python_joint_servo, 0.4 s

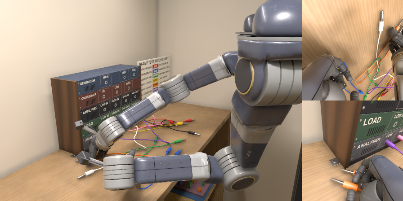R joints -1 61 -91 50 20 -78 143, 638 -48 824, 42 16 -89, 40 -91 3, 6, tips 18 32 106, 18 62 106, 6 43 74, -10 40 66, -21 39 59. L joints -66 26 96 100 31 -109 67, 417 43 919, 8 -100 5, -25 3 97, 11, tips 18 -28 106, 17 -66 108, 7 -43 75, -10 -40 66, -21 -39 59. Torso joints 614. Base. Camera 150 662 1311, 30 -91 -28, -95 -31 -1
right.servo_j([-0.013, 1.062, -1.582, 0.868, 0.353, -1.354, 2.491])
right.gripper.move(0.006)
right.move_thumb(0.018, 0.032, 0.106)
right.move_index(0.018, 0.062, 0.106)
right.move_middle(0.006, 0.043, 0.074)
right.move_ring(-0.010, 0.040, 0.066)
right.move_little(-0.021, 0.039, 0.059)
left.servo_j([-1.150, 0.462, 1.678, 1.738, 0.537, -1.908, 1.176])
left.gripper.move(0.011)
left.move_thumb(0.018, -0.028, 0.106)
left.move_index(0.017, -0.066, 0.108)
left.move_middle(0.007, -0.043, 0.075)
left.move_ring(-0.010, -0.040, 0.066)
left.move_little(-0.021, -0.039, 0.059)
torso.move(0.614)
base.move(0.000, 0.000, 0.000)

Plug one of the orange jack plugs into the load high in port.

right.servo_j([-0.009, 1.051, -1.579, 0.860, 0.364, -1.330, 2.489])
right.gripper.move(0.002)
right.move_thumb(0.018, 0.036, 0.104)
right.move_index(0.019, 0.056, 0.105)
right.move_middle(0.006, 0.043, 0.073)
left.servo_j([-1.151, 0.462, 1.679, 1.742, 0.537, -1.911, 1.177])
left.gripper.move(0.012)
left.move_thumb(0.018, -0.028, 0.107)
left.move_little(-0.021, -0.040, 0.059)
